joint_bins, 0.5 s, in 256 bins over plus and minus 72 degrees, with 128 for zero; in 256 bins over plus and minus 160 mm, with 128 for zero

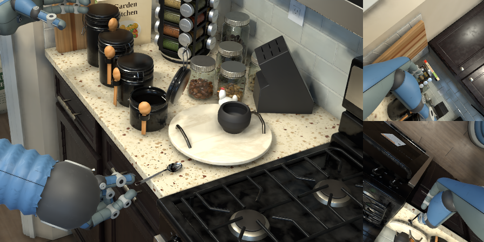R joints 73 40 55 123 -8 78 116, 636 -213 909, 100 5 6, 6 0 -100, 8, tips 26 51 198, 29 99 200, 11 70 120, -18 64 107. L joints 118 46 14 126 -37 82 52, 702 307 1175, 74 -68 -2, -68 -73 -9, 154, tips 26 17 196, 37 -167 199, 7 -168 200, -22 -169 194. Torso joints 380. Camera 128 -1282 1891, 44 71 -55, 87 -50 5

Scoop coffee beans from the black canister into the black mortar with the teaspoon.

129 127 129 124 130 124 127 13 128 128 128 128 128 128 128 128 128 128 128 128 128 128 128 128 128 128 128 255 128 128 128 128 128 128 128 128 128 128 128 128 128
